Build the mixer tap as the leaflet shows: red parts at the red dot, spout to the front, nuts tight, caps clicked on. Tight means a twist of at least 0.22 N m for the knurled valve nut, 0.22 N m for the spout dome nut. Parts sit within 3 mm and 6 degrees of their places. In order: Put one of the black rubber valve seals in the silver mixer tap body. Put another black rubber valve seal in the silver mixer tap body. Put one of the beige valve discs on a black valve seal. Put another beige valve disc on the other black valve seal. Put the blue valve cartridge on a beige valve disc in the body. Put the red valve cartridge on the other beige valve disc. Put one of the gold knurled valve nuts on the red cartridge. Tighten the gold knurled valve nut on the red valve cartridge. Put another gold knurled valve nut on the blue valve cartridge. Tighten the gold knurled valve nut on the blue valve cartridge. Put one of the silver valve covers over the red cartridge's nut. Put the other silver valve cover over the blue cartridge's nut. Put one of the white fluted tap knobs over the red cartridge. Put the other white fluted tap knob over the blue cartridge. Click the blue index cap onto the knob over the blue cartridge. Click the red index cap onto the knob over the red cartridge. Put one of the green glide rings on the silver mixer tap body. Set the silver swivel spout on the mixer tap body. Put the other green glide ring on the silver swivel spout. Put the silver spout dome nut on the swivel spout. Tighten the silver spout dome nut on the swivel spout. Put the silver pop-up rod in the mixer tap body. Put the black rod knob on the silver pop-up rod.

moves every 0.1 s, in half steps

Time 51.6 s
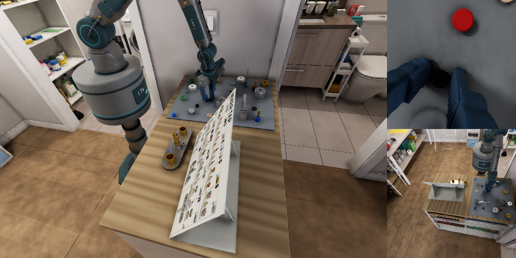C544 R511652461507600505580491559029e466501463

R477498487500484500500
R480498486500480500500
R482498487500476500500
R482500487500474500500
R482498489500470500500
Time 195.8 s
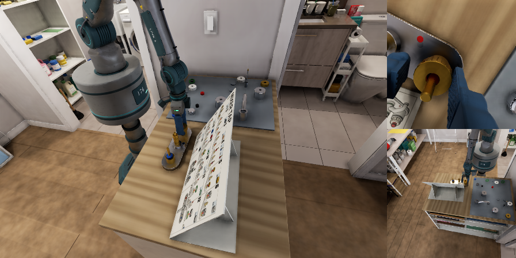C544 R474645402501600499510501599048e444493426

hold
hold
hold
R500496500500500500493
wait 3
R500496500500500500490
hold
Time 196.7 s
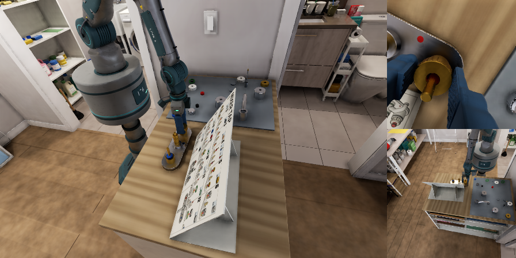C544 R474645402500600499511501599043e444493426

R498496502
hold
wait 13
R498496502500508500500
R498496502500520500500
R498496502500530500500
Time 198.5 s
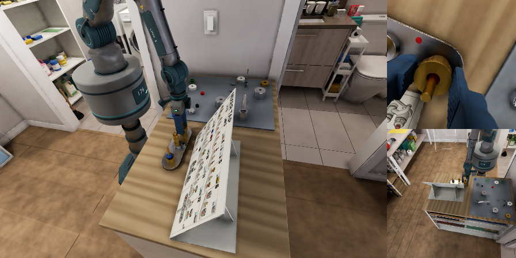C544 R475645402500600499519501598043e444493426

R496496503500532500500
R495496503500532500500
R497496503500534500500
R501496502500530500500
R501496502500520500500
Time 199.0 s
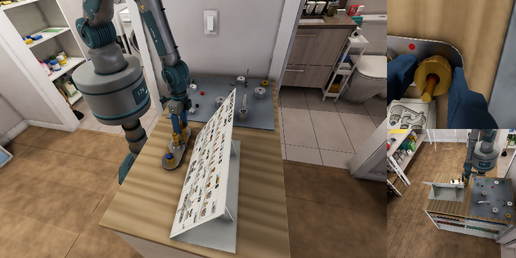C544 R475645402500600499545501589043e444493426

R499496503500514500500
R496496502500512500500
R497496504500512500500
R499496503502510499500
R499496503502510499500
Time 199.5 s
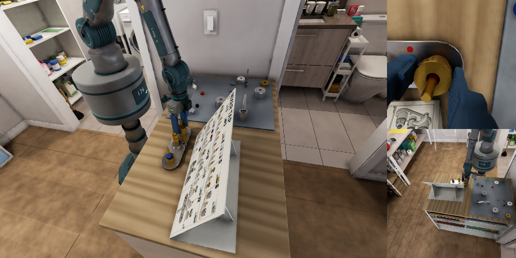C544 R476645402501600499553500585043e444493426

R498496504500512500500
R498496504500512500500
R499496503500516500500
R500496503500524500500
R497496502500530500500
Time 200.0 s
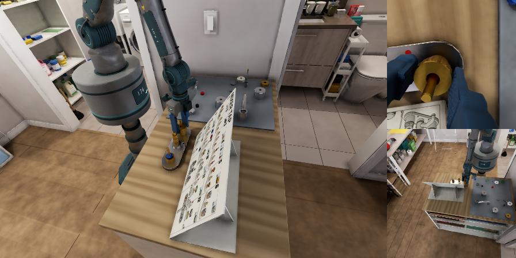C544 R476645401501600499566500575043e445494426

R495496504500532500500
R494496503501534499500
R496496501500534500500
R497496500500528500500
R499496502500520500500
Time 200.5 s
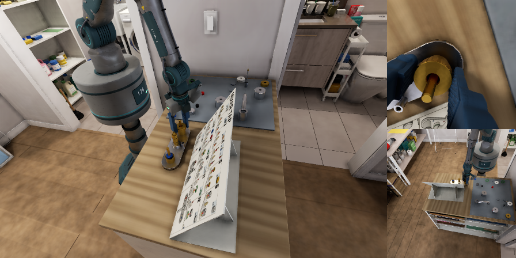C544 R477645401501600499582500557043e445494426

R496496502500514500500
R496496502500512500500
R496496502502512501500
R498496503502512501500
R498496503500512500500
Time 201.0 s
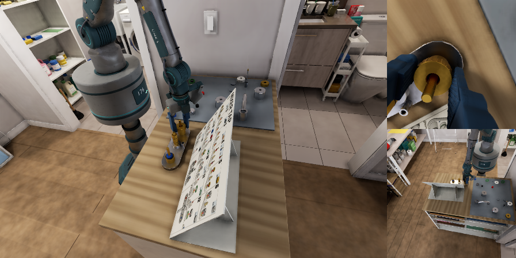C544 R477645400500600499588500547043e445494426

R496496503500512500500
R496496503500512500500
R496496503500508500500
hold
R496496505500502500500
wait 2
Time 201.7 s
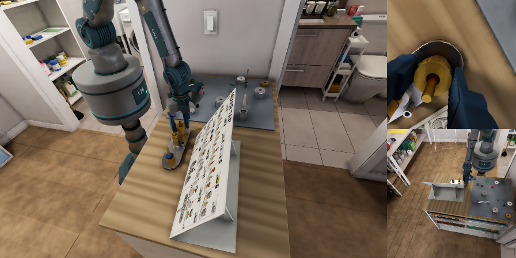C544 R477645400501600499591500541043e445494426

R495496502500518500500
R492496499500548500500
R490498498503570499500
R488498499502576499500
R486498500500578500500
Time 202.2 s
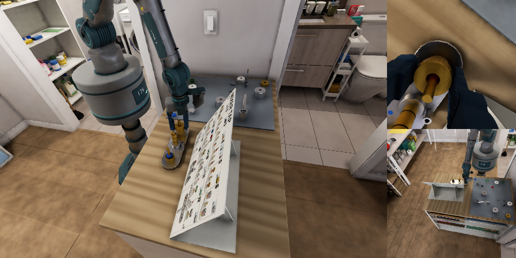C544 R476645399501600500600499507043e444494425

R486498502500578500500
R485496506500578500500
R483498507502578499500
R485498506502578499490
R485496509500580500490
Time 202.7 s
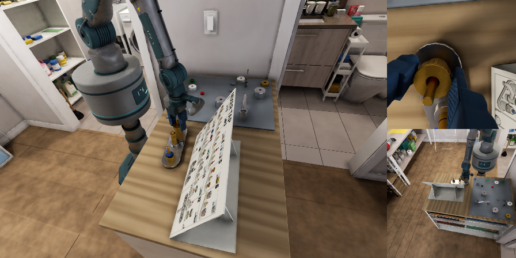C544 R474645397501600499577499436042e443494424

R484498516500580500490
R484496515500578500500
R485496512500578500500
R487498514501578498500
R489498515501578498500
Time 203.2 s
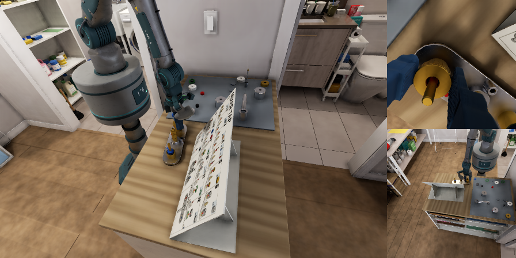C544 R471645399501600499524499403042e442493424

R491498517502562500500
R496498512502532500500
hold
hold
R499496508500500500524
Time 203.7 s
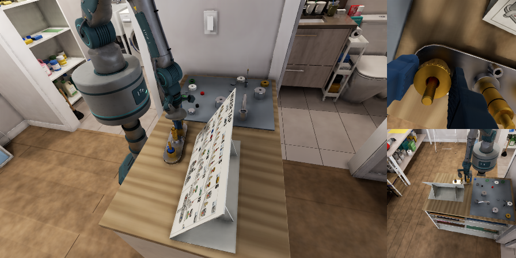C544 R470645400501600499489499401042e442493424

hold
hold
hold
hold
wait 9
R499496506
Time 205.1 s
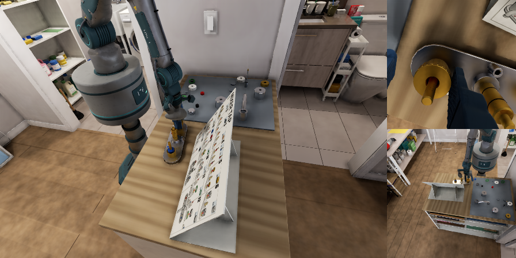C544 R470645400501600499489499401066e442492424

R498498502
R498498500
R498498498
hold
R498496500
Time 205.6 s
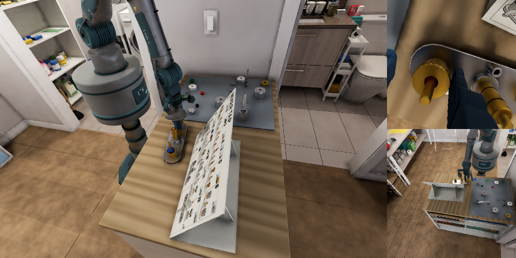C544 R470645399501600499489499401066e441493424

hold
hold
R496498502502500502488
R496498502502498502500
R498498500500484502500
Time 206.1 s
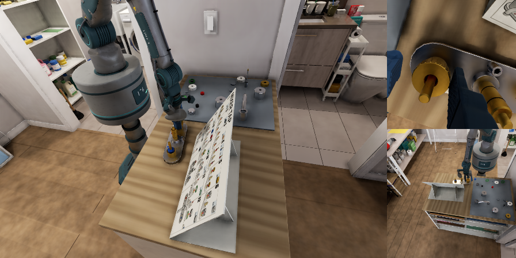C544 R469645399500600500491500400055e441493423

R502498500500470500500
R506498500500462500500
R506498502500462500500
R506498504500462500500
R507498505500462500500
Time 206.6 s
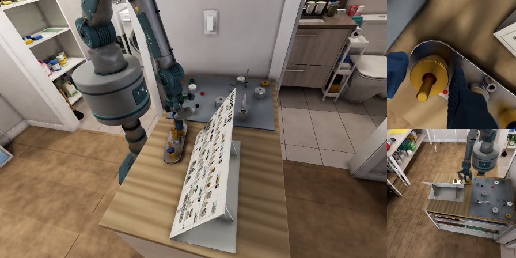C544 R471645399499600500521500402054e442493424

R507496504500462500500
R507496504500462500500
R507498505501462498500
R506498507501462498500
R505498507500462500500
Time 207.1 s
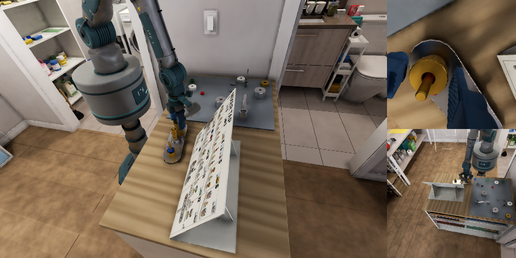C544 R473645400500600501557501418054e443494424

R506496509498462499500
R506498509498462499500
R505498510500462500500
R503498508500462500500
R504498507500462500500
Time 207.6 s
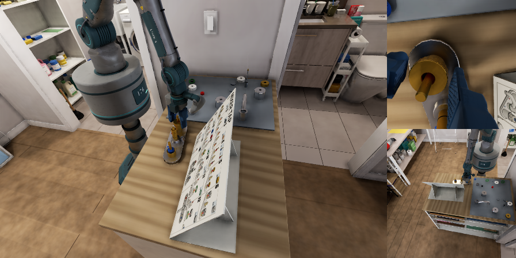C544 R475645402500600500580500440054e444494426

R503496510500462500500
R504498509500462500500
R503498510500462500500
R502498510500462500500
R501496513500462500500
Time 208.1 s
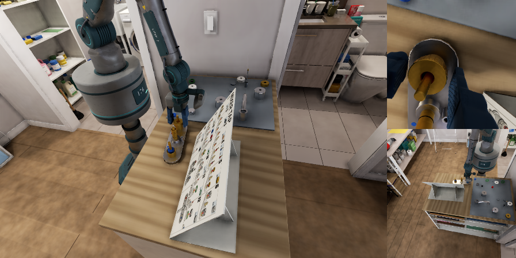C544 R476646403500600500596500471054e445494427

R500496513500462500500
R501498512500462500500
R500498510500462500500
R497498510500462500500
R498498510500462500500
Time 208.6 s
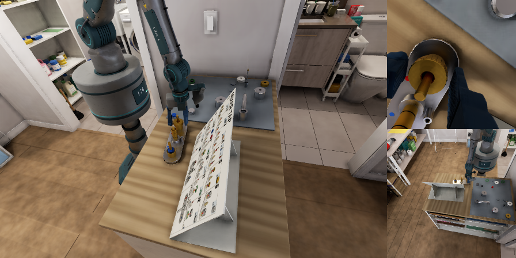C544 R476645406499600500600501510054e446493428

R497498512500462500500
R496498512500462500500
R496496511500462500500
R495496509500462500500
R497496509500462500500
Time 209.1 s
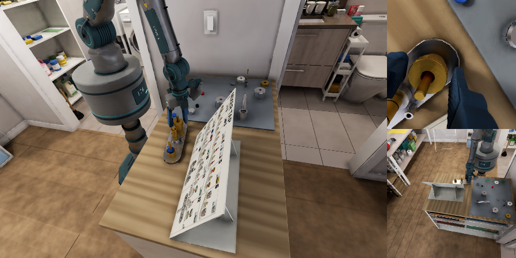C544 R475645408500600499591501540054e446493430

R495498511500462500500
R494498511500464500500
R492498509500464500500
R493496507500462500500
R494496508500462500500
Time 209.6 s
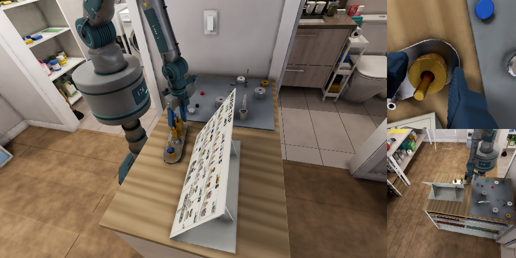C544 R474645410500600499570501572054e446492430

R493498507500462500500
R491498508500462500500
R491498507500462500500
R490498507500462500500
R490498506500462500500
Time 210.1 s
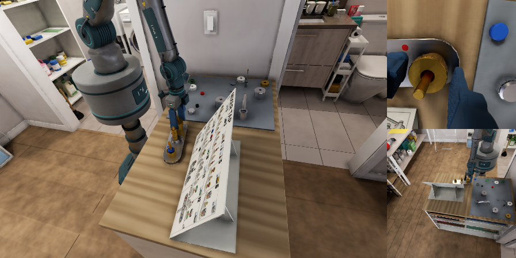C544 R472645412500600500540500591054e445491431

R489498505500462500500
R491498504500462500500
R490498503500462500500
R491498504500462500500
R489498504500462500500
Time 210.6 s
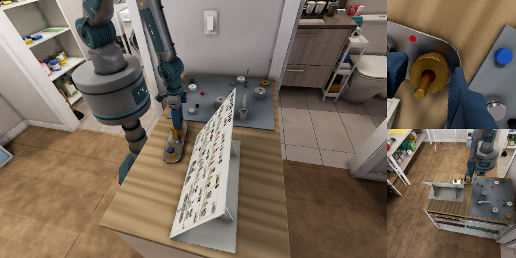C544 R470646412500600500506500600054e445491430

R488498503500462500500
R490498502500462500500
R490498502500462500500
R490498501500462500500
R490496498500462500500
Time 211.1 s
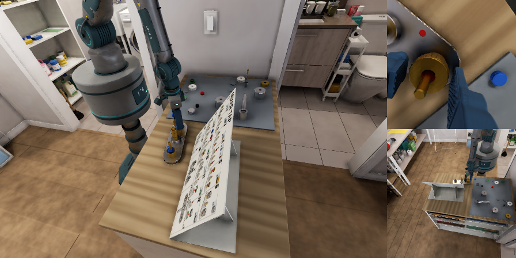C544 R468646412500600500475500597054e444491430

R490496497500462500500
R490498499500464500500
R490498498500464500500
R492498498498462499500
R492498498498462499500
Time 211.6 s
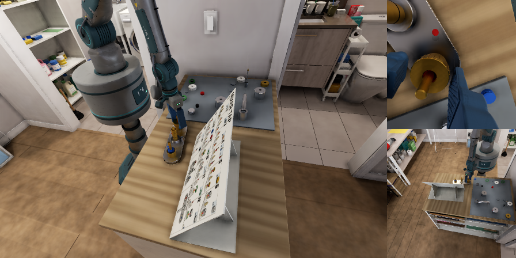C544 R465646411501600500440500580054e442490428

R492498497500462500500
R493496497500462500500
R494498495500462500500
R493498496499462501500
R493498495498462501500
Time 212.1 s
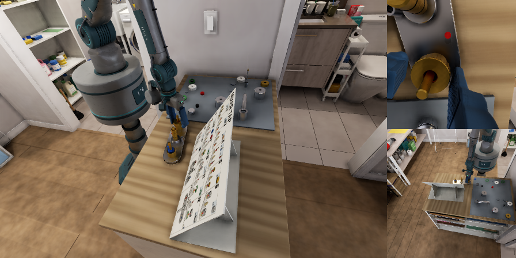C544 R464646409500600500418500557054e442490427

R494498495500462500500
R494498494500462500500
R495498494500462500500
R497496493499462498500
R497496492499462498500
